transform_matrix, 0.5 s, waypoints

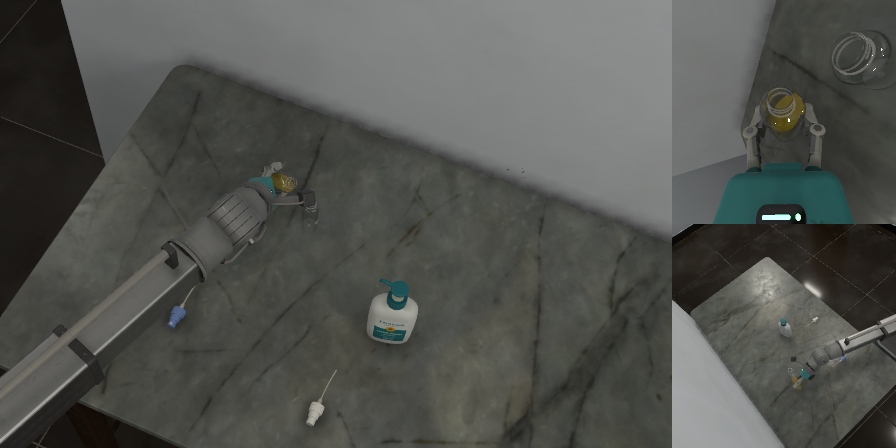R 1024 -277 71, 85 -3 -53, -48 -45 -75, 35. Camera 210 -633 1379, 50 15 -85, 38 -92 7
matrix: 0.219 -0.483 0.848 1.024 -0.893 -0.449 -0.025 -0.277 0.393 -0.752 -0.530 0.071; gripper: 0.035

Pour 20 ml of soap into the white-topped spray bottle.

matrix: 0.218 -0.481 0.849 1.025 -0.903 -0.428 -0.011 -0.279 0.369 -0.765 -0.528 0.072; gripper: 0.025
